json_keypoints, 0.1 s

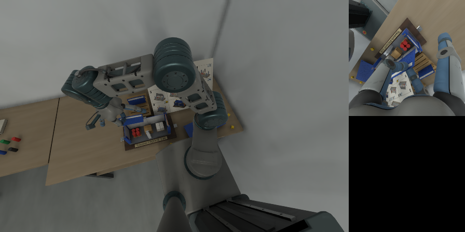R 347 295 231, 7 -15 -99, 100 -1 7, 0, tips 0 -8 156, 104 0 153, 0 9 156, -104 0 153. Base. Head -17 62. Camera 1 144 785, 45 -14 -88, -29 -96 0
{"arm": {"points": [338.0, 312.8, 348.9, 336.6, 295.1, 229.8, 356.5, 294.9, 231.3], "thumb": [0.0, -7.9, 155.9], "index": [104.0, 0.0, 153.0], "middle": [0.0, 8.5, 156.1], "ring": [-104.1, 0.0, 153.0]}, "base": [0.0, 0.0, 0.000], "head": [-0.295, 1.081]}

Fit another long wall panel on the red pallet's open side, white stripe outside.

{"arm": {"points": [296.8, 319.0, 355.8, 292.7, 299.9, 236.9, 313.0, 299.8, 238.0], "thumb": [0.0, 12.4, 142.2], "index": [102.0, 0.0, 154.0], "middle": [0.0, -23.2, 131.2], "ring": [-102.0, 0.0, 154.0]}, "base": [0.1, 0.0, 0.000]}
